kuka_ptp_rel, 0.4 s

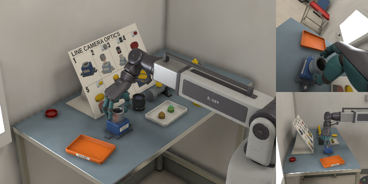R joints 12 92 94 36 -83 -77, 648 -7 91, 0 0 -100, 44 90 0, 62, tips 15 9 122, 24 86 123, 7 87 123, -9 31 79, -18 32 70. Torso joints 618. Camera -174 1270 1079, 43 -75 -51, -87 -50 1

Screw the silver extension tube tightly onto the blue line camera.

PTP_REL {A1 0.09, A2 0.03, A3 1.5, A4 0.18, A5 -0.65, A6 -1.07}
GRIP(56.0)
SET_thumb({thumb_x 0.4, thumb_y 5.4, thumb_z 0.0})
SET_index({index_x 0.0, index_y -3.3, index_z 0.0})
SET_middle({middle_x 0.0, middle_y -5.3, middle_z 0.0})
